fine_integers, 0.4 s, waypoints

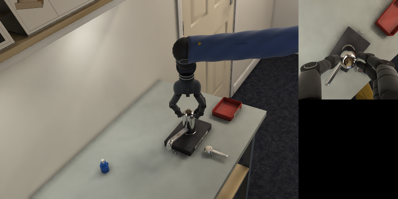R 864 -104 995, 0 0 -100, -45 -89 0, 50, tips 0 -37 177, 15 36 178, -15 36 178. Camera -96 406 1896, 75 -27 -60, -41 -91 -10
86373,-10403,99479,30552,-7214,-16,5041,0,-3700,17674,1517,3582,17790,-1517,3601,17815

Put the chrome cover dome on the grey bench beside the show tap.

86466,-10402,99480,30556,-7208,-15,3043,0,-1083,16864,1517,1635,17312,-1517,1647,17294
